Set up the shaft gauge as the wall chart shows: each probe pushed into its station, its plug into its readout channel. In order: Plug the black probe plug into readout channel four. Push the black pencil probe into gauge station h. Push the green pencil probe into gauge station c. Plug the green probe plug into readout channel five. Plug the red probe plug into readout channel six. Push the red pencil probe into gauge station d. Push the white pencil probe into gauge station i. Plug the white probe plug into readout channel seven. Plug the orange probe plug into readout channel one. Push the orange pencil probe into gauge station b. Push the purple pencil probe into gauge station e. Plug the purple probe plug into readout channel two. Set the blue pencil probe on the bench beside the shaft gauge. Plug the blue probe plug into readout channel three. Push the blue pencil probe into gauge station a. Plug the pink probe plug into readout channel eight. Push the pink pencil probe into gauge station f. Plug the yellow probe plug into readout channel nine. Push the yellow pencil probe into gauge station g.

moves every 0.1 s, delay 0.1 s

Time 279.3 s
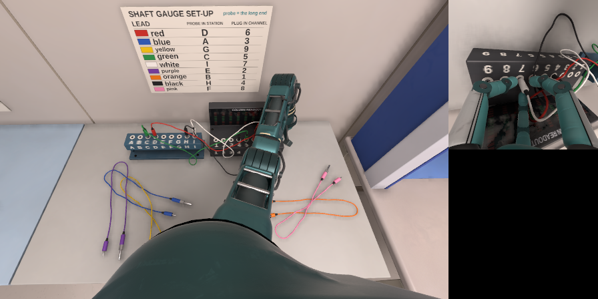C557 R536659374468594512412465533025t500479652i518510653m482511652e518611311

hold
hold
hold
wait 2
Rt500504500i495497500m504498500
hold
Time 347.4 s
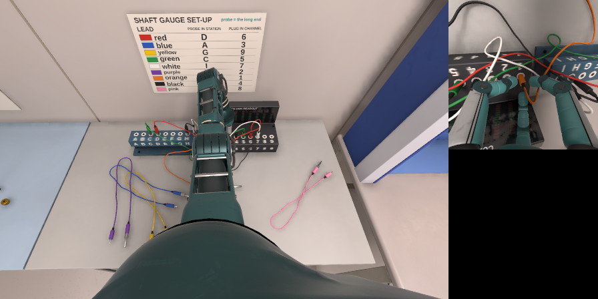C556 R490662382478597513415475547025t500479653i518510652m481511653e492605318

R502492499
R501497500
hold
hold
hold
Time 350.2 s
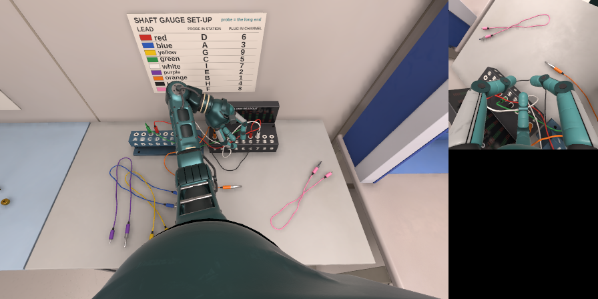C557 R512643354554580476416551480029t500477653i520512652m480511653e482623303

R541504478505506492500
R546517485511507497500
R547525487513507498500
R544527486511506497500
R540527482507504495500
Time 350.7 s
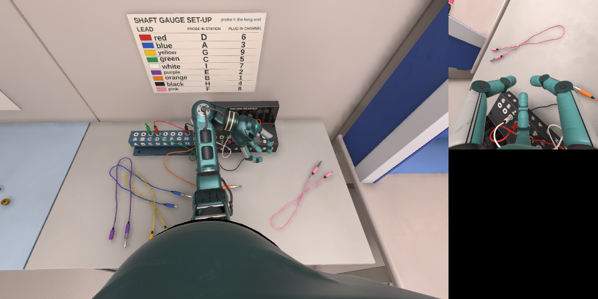C557 R535652345558579482419559499029t500477653i520512652m480511653e492634291

R538527477503502493500
R538527474500501491500
R538526473500501490500
R539525474502502491500
R540524476504503493500
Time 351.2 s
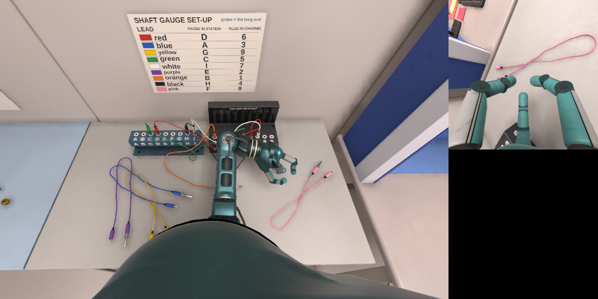C556 R557666331569570483429571504029t500477653i520512652m480511653e499642276

R537521478505502494500
R531518480505502495500
R524514484504502496500
R517510487502501497500
R511507491501500498500
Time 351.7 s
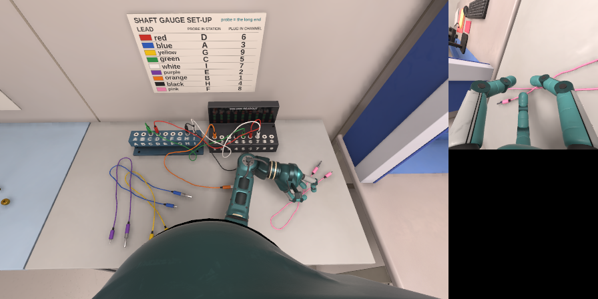C556 R573675322574566485436575512029t500477653i520512652m480511653e503644269

R506505494
R503502498500500499500
hold
R500500500
hold
B499500501
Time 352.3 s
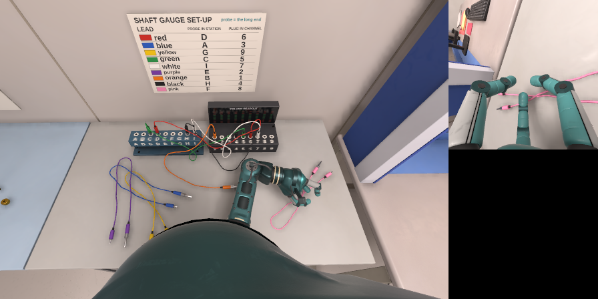C557 R575676320575565485437576512029t500477653i520512652m480511653e503645267

B493500505
B481500513
B467499523
R500498496 B455499531
B446498536
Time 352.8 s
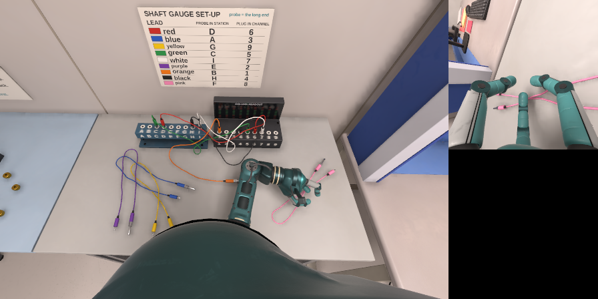C557 R575676320575564485437576512029t500477653i520512652m480511653e503645266

B441498540
B439498541
B441498539
B447498537
B455499531
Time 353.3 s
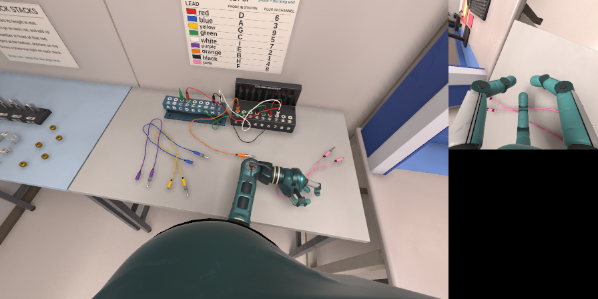C556 R575676321575565486437576512029t500477653i520512652m480511653e503645268

B466499522
B479499514
B493500506
B500500505
R500501503 B501500513
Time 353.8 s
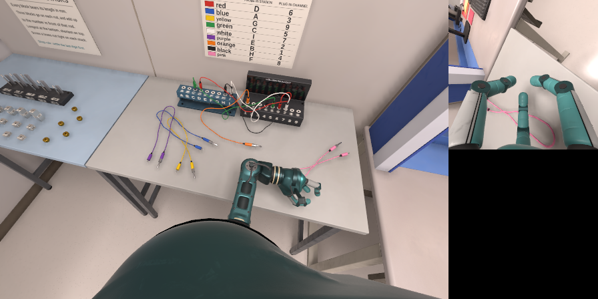C556 R574676320575565486437576512029t500477653i520512652m480511653e503645268

B500500525
R499499498 B500500535
B500500543
B500500550
B500500557
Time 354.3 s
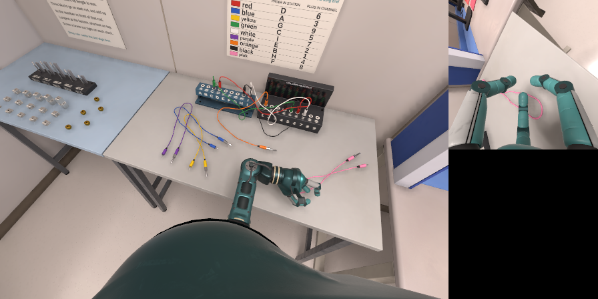C556 R574676320575565486437576512029t500477653i520512652m480511653e503645268

B500500564
B500500569
B500500574
R499499500 B500500577
B500500580
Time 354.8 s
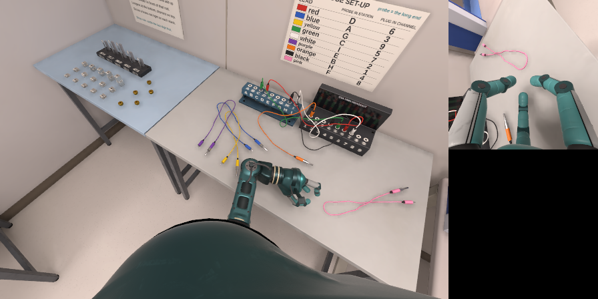C556 R574676320575565485437576512029t500477653i520512652m480511653e503645268

B500500581
B500500581
B500500580
B500500579
B500500576
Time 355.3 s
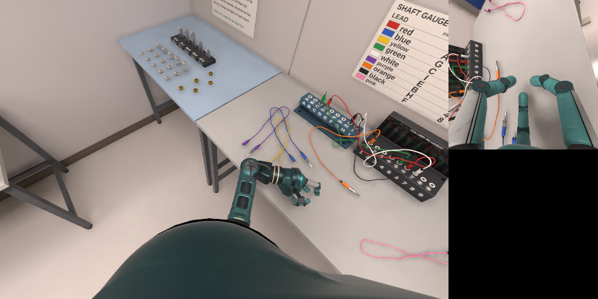C557 R574676320575565485437576512029t500477653i520512652m480511653e504645268

B500500572
B500500566
B500500560
B500500553
B500499546
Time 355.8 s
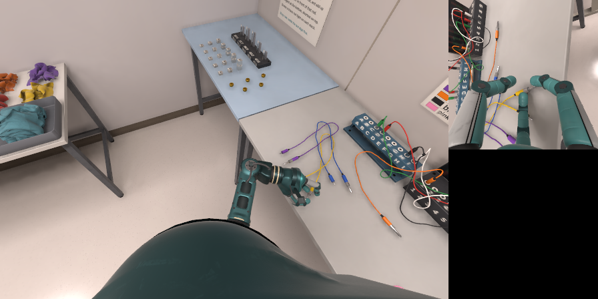C557 R574676320575565485437576512029t500477653i520512652m480511653e503645268

R501500499 B500499538
B500499529
B500499520
B500499510
R501501499 B502499501
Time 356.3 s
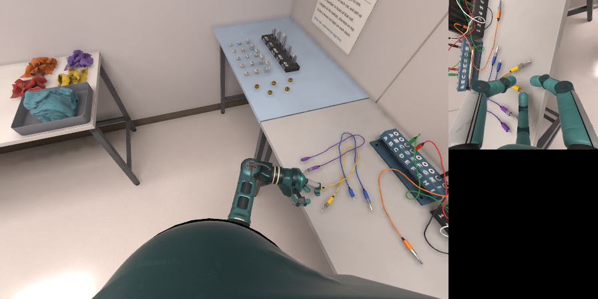C556 R575676320575565485437576512029t500477653i520512652m480511653e503645267

B505499491
B511499482
R500500502 B517499473
R500500502 B523499465
B527499458
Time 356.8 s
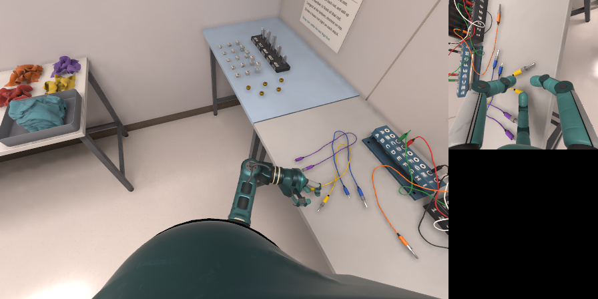C556 R575676320575565486437576512029t500477653i520512652m480511653e503645268

B532498451
R501501500 B537498443
B540497438
B543497432
B546497428
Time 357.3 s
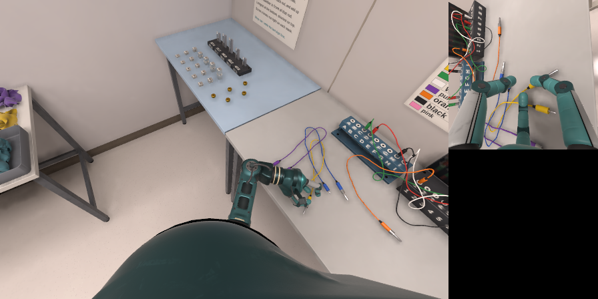C556 R575676320575565485437576512029t500477653i520512652m480511653e503645268

R501500500 B548496424
B549496420
B550496420
B549496421
B548496421
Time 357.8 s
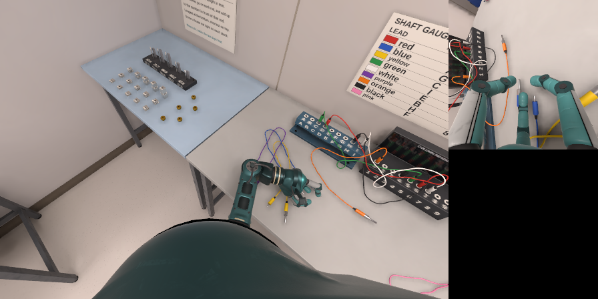C557 R575676320575565485437576512029t500477653i520512652m480511653e504645267

B547496424
B546496428
B543497433
R500500500 B539497439
B535497444
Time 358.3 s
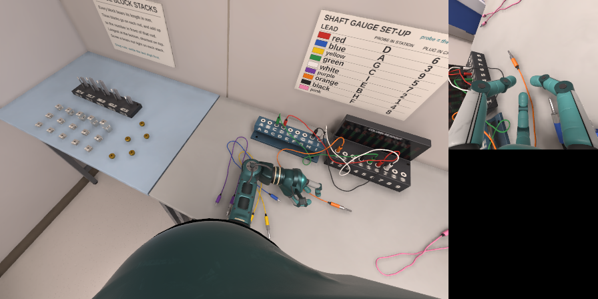C557 R575676320575565485437576512029t500477653i520512652m480511653e503645267

B530498452
B526498462
R500499499 B521499470
B515499479
R499499500 B509499487
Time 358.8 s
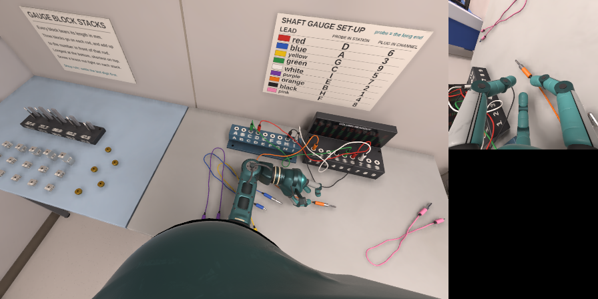C557 R575676320575565485437576512029t500477653i520512652m480511653e503645267

R499499499 B504499494
hold
R500500499
hold
hold
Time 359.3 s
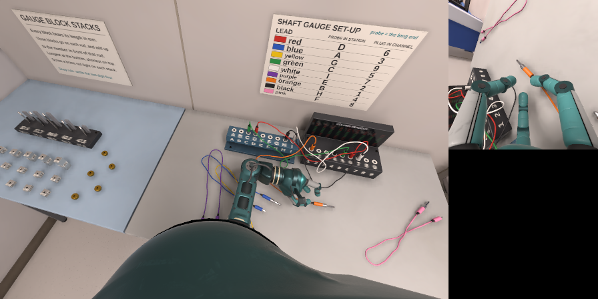C556 R575676320575565485437576512029t500477653i520512652m480511653e503645268

hold
hold
hold
hold
hold
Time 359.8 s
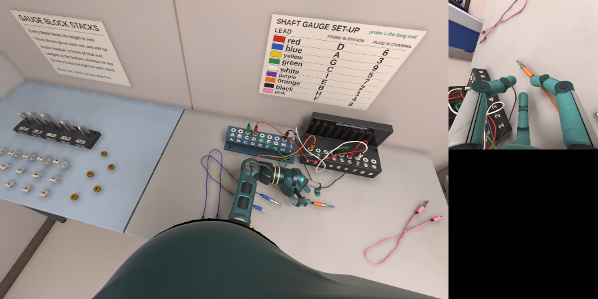C556 R575676320575565485437576512029t500477653i520512652m480511653e503645267

B500500500
R500500501
hold
R499500501
R499500502
R499499502500501500500
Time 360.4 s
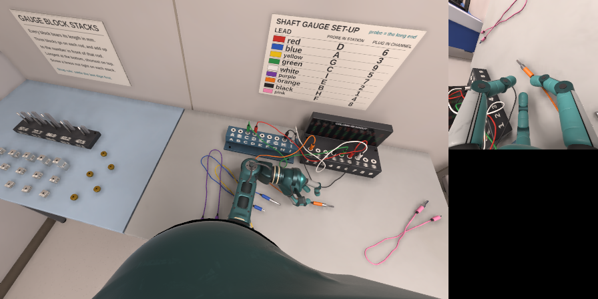C556 R574676321575565485437576512029t500477653i520512652m480511653e503645268

hold
R500500501
hold
hold
hold
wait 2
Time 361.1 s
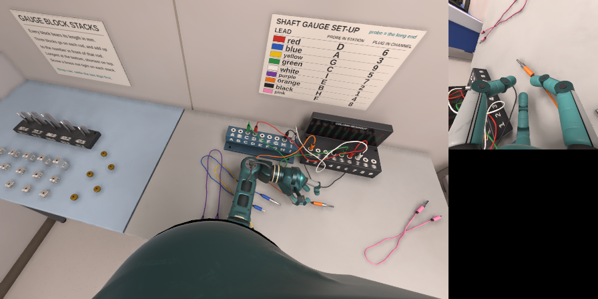C556 R574676321575565485437576513029t500477653i520512652m480511653e503644269

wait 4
R508505496
R517511491500500499500
R521514489
R520513490
R514512494
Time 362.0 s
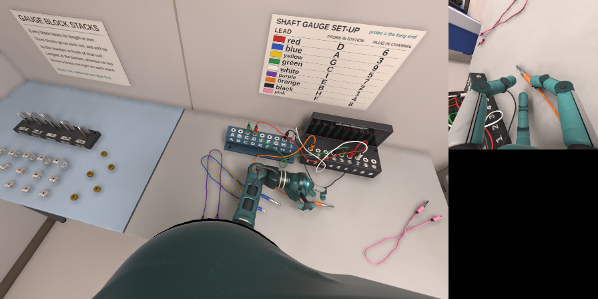C556 R582681317575564485437577513029t500477653i520512652m480511653e505644268

R507512497
R503511499
R501509500
R500505500
hold
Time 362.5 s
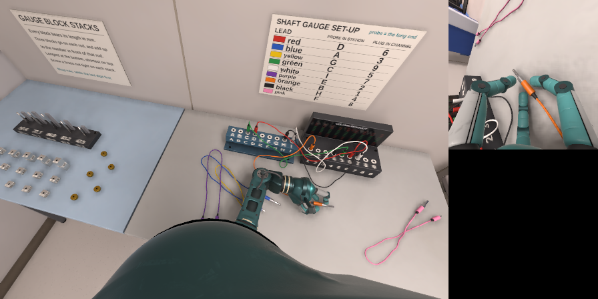C556 R585685317576563485438577513028t500477653i519511652m481511652e507644269

Ri502501501m498501500
hold
Rm497502500
Ri503502501m497502501
hold
Ri504502502
Rm496502502
hold
Rt500503500i501500502m499501502
Rt500509500i495497501m505497501
R500504500t500512500i491495501m509495501
Rt500504498i495497498m505497498
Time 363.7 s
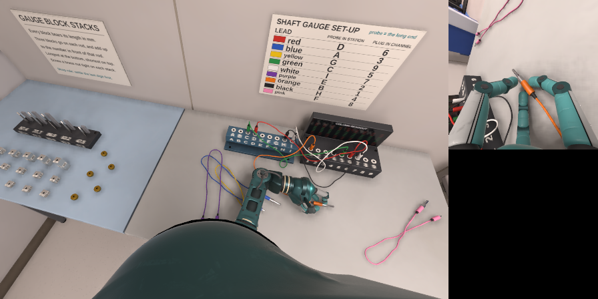C556 R585685317576564485438577513019t500483653i516509653m484509653e507644269

Rt500508496i489494494m510494494
Rt500510494i484491490m515491490
Rt500511495i483490490m516491490
Rt500506497i484491490m516491491
Rt500502499
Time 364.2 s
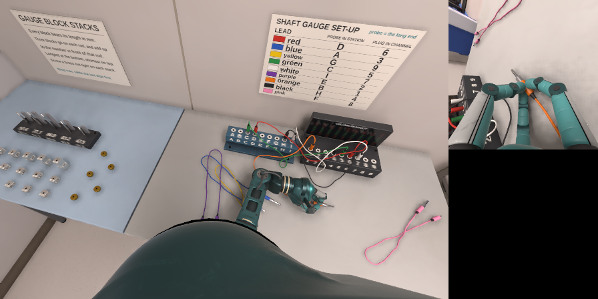C556 R585686316575564485437577513003t500496647i511506651m488507651e507644269

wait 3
R500496500
R500492500
R500488500
R500486500
R500482500
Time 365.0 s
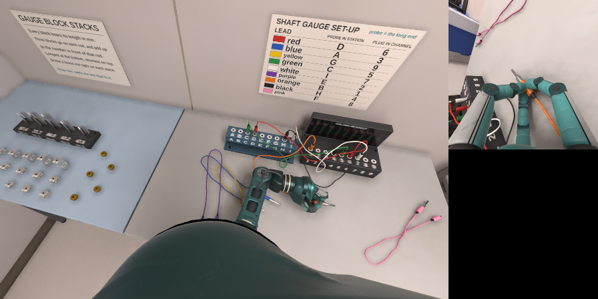C556 R584682316575564485437577513003t500496647i511506651m488507651e506644267

R500480500
R500482500
R500486500m516491490
R500491500
R500494500
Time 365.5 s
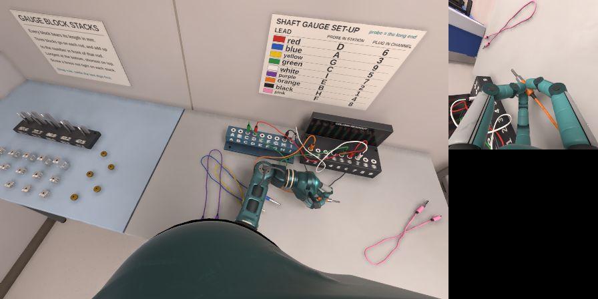C556 R584673316575564485437577513003t500496647i511506651m488507651e506645266

hold
hold
hold
R497489502503500500500
R494479504508501501500
R489480506514503502500
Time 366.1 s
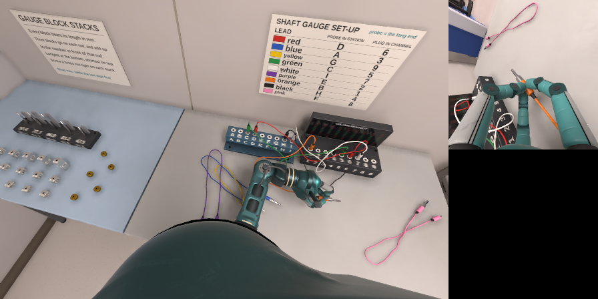C557 R584669317575565487437576516003t500496647i511506651m488507651e505645266

R484486508520504504500
R479490510524505505500m517492490
R477492511525505505500m517492490
R476493512525505506500m517492490
R474493511525506507500i484492490m517492490
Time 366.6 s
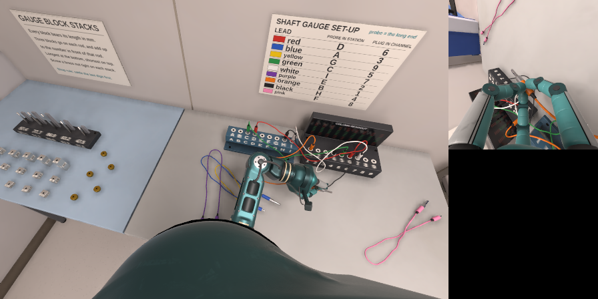C557 R573663323569571509434558548003t500496647i511506651m488507651e503646264

R473494511525506508500i484492490m517492490
R472494510525506508500i484492490m517492490
R470494509525506509500i484492490m517492490
R469495508525506509500i484492490m517492490
R469494508525506509500t500501500i484492490m517492490
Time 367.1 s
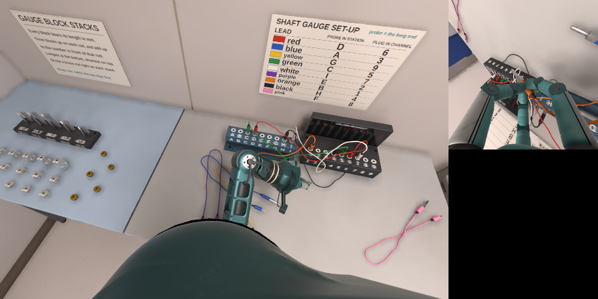C557 R557660329561570537436517575003t500496647i511506651m488507651e499647260

R469491509525506509500i484492490m517492490
R471487512525506508500i484492490m517492490
R474483514525506508500i484492490m517492490
R477478517525505508500t500500499i484492490m517492490
R478475521525505507500i484492490m517492490
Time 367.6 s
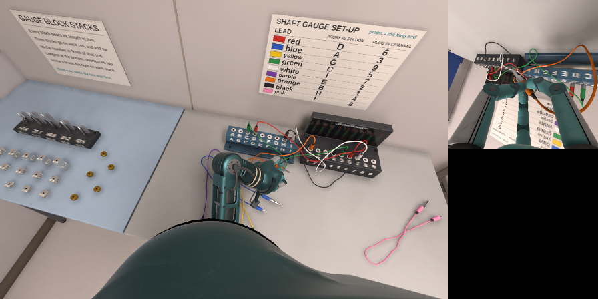C556 R542652336557556560446470579003t500496647i511506651m488507651e497647258

R479473525525506508500i484492490m517492490
R480472529525506509500t500501500m516491491
R479474535524506510500
R478477540523507512500
R476481546521508515500t500501499
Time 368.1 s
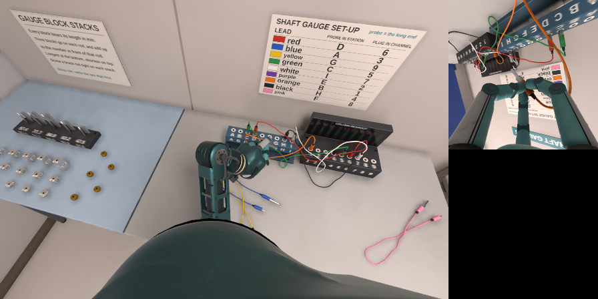C556 R531639350558535574460433563003t500496647i511506651m488507651e495645266

R475486551518509517500
R476491552514511519500
R478495550511513520500
R482498544508515521500
R486502536506517521500m516491490
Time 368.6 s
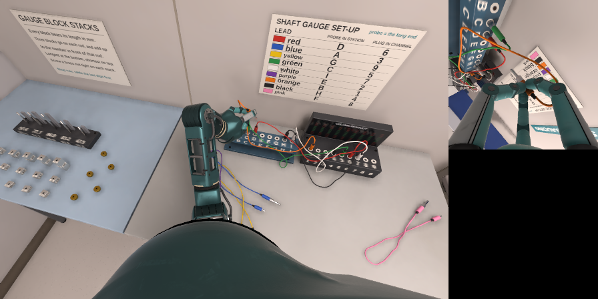C557 R517632379564533570502409541003t500496646i511506651m488507651e489631294

R491505527503518520500
R495507519501519519500
R498508512499520518500
R500509507498521517500
R500509502497521516500
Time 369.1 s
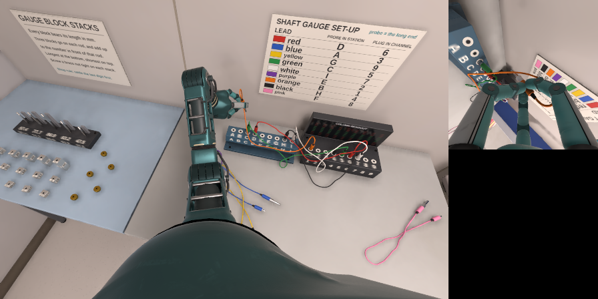C557 R513636390570555546547416529003t500496646i511506651m488507651e489616310

R500510497495521515500
R499512494495519513500
R499514493495517511500
R499518493496513508500
R499521495497508505500
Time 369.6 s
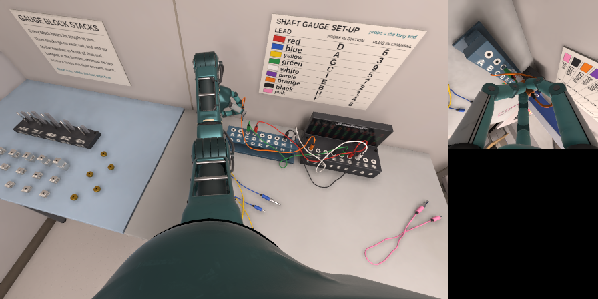C557 R513643387566574514572432513003t500496646i511506651m488507651e492606317

R499519497498504503500
R500513499
R500507500
hold
hold
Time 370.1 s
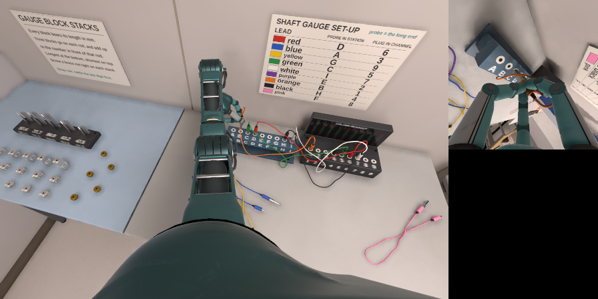C557 R513651386564576509575435510003t500496646i511506651m488507651e493606317

hold
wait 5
R500502500
R500504500
R500505500499500500500
R500505500
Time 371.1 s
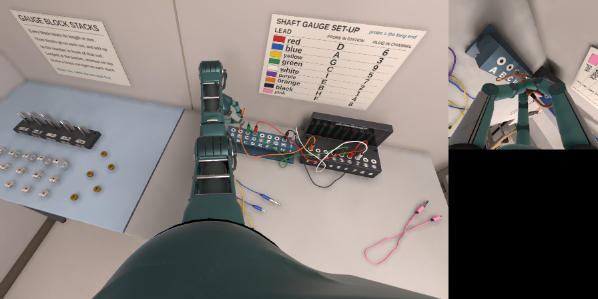C556 R513652386564576509575435511003t500496646i511506651m488507651e492606317

R500504500
R500505499
R500505500
R500505500
R500506500
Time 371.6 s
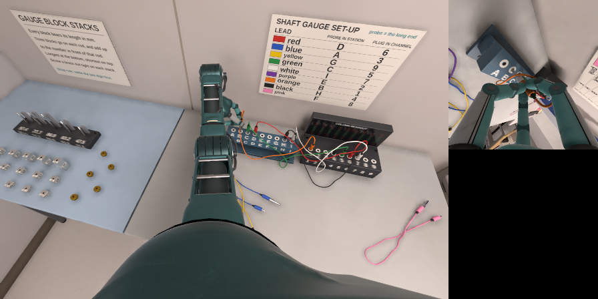C556 R513655386564576509575435511003t500496646i511506651m488507651e493606317

R500507500
hold
hold
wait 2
Ri492495496m508495496
R501499500500500501500t500499500i499500500m501500500
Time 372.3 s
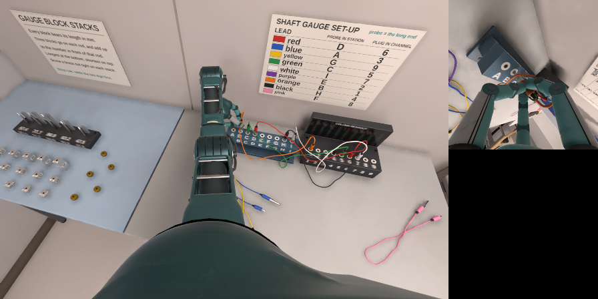C556 R513656386564576509575435511003t500496646i511507651m488507651e493606317

R501498500500500505500i501500500m499500500
R502497500499500509500t500498500i501501499m499501499
R503496500498500511500t500497500i501501499m499501499
R504495501498500512500t500497501i502501500m498501500
R504495501498500512500t500496501i503502500m497502500
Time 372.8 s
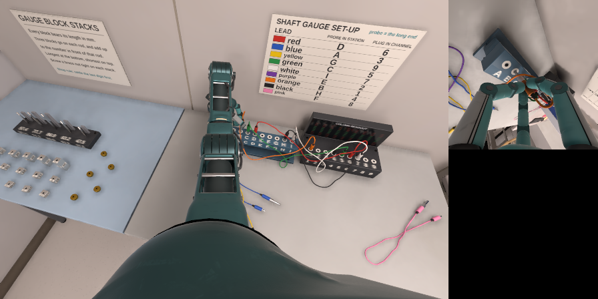C557 R513655386551586507585448512010t500493647i514508651m485508651e498604318

R505495500499500512500t500495501m498501500
R505496500499500512500t500495502
R506497500499500511500t500493504i502501501m499501501
R504498501499500506500t500493504
R501499500499500502500t500494503
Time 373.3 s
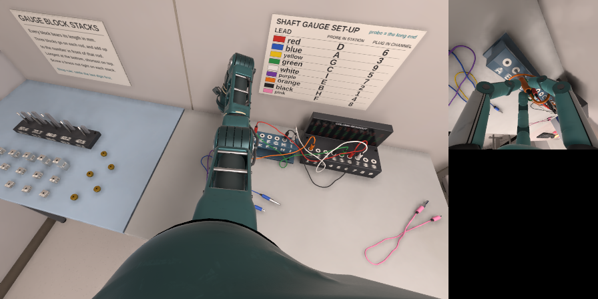C556 R515653386534594505593465513020t500484651i517510652m483510652e505600320

Rt500496501
R500500500
Rt500498500
hold
Rm499500500
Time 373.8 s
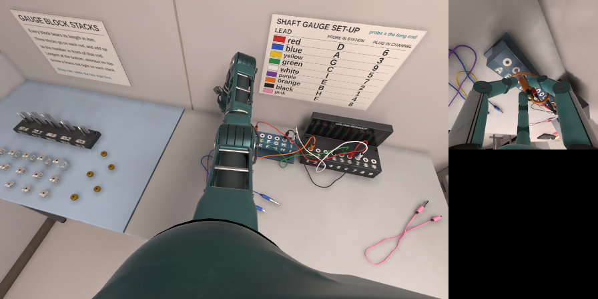C556 R515653386534594505593466513023t500480652i517510652m483510652e505600320

hold
hold
R501500501t500504500i496498500m504498500
R502500501
R502500501t500504500i496498500m504498500
Rt500504500i496498500m504497500
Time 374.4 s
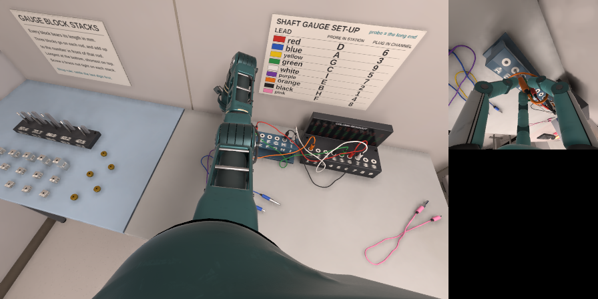C556 R516653386534594505593466513017t500483652i514508652m485509653e505599320

Rt500504500i496498500m504497500
Rt500504500i496498500m505497500
Rt500504498i493496496m507496496
Rt500517491i478487485m522487485
Rt500527483i467481472m534481472
